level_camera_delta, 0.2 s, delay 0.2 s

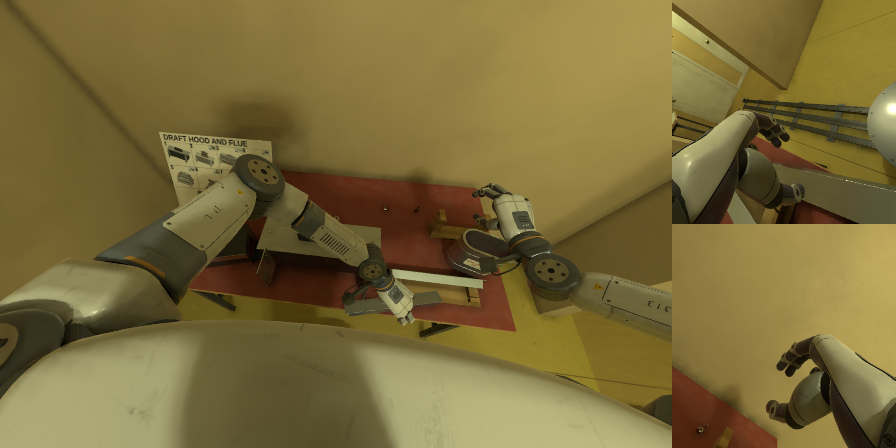R 366 460 346, -3 70 71, -4 -71 70, 41, tips 15 19 124, 24 75 126, 6 74 125, -10 40 66, -21 40 59. L 171 712 147, 13 99 7, -69 3 73, 59, tips 15 -10 125, 24 -84 125, 7 -83 126, -10 -40 66, -21 -39 60. Base. Camera 777, 0 85 53, 100 0 0

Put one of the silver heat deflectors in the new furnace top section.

R500500500500500500501t500500500m500500500r500500500l499500500 L503501517501539499499t500499500i500500500m500500500r500500500l500500500 B500500500
